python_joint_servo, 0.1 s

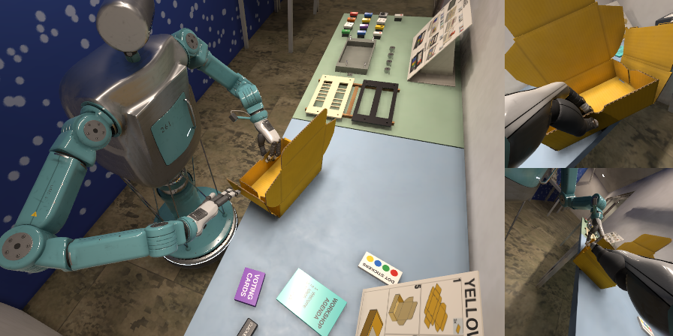R joints 35 76 -41 117 116 -43 -63, 417 -235 848, 12 28 -95, 24 92 30, 31, tips 55 104 74, 27 145 95, 4 153 101. L joints 35 30 -40 126 29 -77 48, 459 61 834, -3 -35 -94, -97 25 -6, 0, tips 15 -40 124, 20 -52 124, 3 -53 125. Torso joints 231. Base. Camera 763 -569 1590, -33 57 -75, 91 39 -11
right.servo_j([0.615, 1.325, -0.718, 2.040, 2.028, -0.756, -1.095])
right.gripper.move(0.031)
right.move_thumb(0.055, 0.104, 0.074)
right.move_index(0.027, 0.145, 0.095)
right.move_middle(0.004, 0.153, 0.101)
left.servo_j([0.608, 0.516, -0.701, 2.204, 0.505, -1.344, 0.839])
left.gripper.move(0.000)
left.move_thumb(0.015, -0.040, 0.124)
left.move_index(0.020, -0.052, 0.124)
left.move_middle(0.003, -0.053, 0.125)
torso.move(0.231)
base.move(0.000, 0.000, 0.000)

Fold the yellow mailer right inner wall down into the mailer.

right.servo_j([0.728, 1.242, -0.749, 2.053, 1.893, -0.828, -0.898])
right.gripper.move(0.032)
right.move_index(0.028, 0.145, 0.096)
right.move_middle(0.003, 0.154, 0.100)
left.servo_j([0.612, 0.511, -0.704, 2.185, 0.518, -1.351, 0.836])
left.move_thumb(0.022, -0.070, 0.109)
left.move_index(0.019, -0.034, 0.115)
left.move_middle(0.005, -0.036, 0.115)
